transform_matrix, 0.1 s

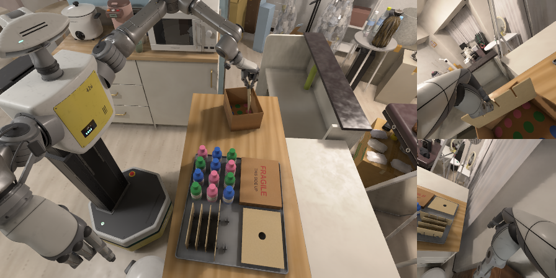R 474 -406 431, 0 0 -100, 98 -20 0, 71, tips 9 -10 133, 17 108 136, 6 47 81, -11 43 72. L 665 472 195, 13 -1 -99, -96 -24 -13, 0, tips 17 -42 135, 18 -57 136, 7 -47 73, -11 -44 65. Base. Camera 737 -447 900, -19 59 -78, 95 30 0
right matrix: 0.202 0.979 0.002 0.474 0.979 -0.202 0.001 -0.406 0.002 0.002 -1.000 0.431; gripper: 0.071; thumb: 0.009 -0.010 0.133; index: 0.017 0.108 0.136; middle: 0.006 0.047 0.081; ring: -0.011 0.043 0.072
left matrix: 0.240 -0.962 0.132 0.665 -0.970 -0.243 -0.006 0.472 0.038 -0.127 -0.991 0.195; gripper: 0.000; thumb: 0.017 -0.042 0.135; index: 0.018 -0.057 0.136; middle: 0.007 -0.047 0.073; ring: -0.011 -0.044 0.065
base: 0.000 0.000 0.000

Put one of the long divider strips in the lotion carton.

right matrix: 0.201 0.979 0.002 0.474 0.979 -0.201 0.003 -0.406 0.003 0.001 -1.000 0.431; gripper: 0.072; index: 0.017 0.112 0.134
left matrix: 0.332 -0.934 0.131 0.663 -0.943 -0.334 0.006 0.472 0.038 -0.126 -0.991 0.169; thumb: 0.018 -0.048 0.133; index: 0.019 -0.051 0.135
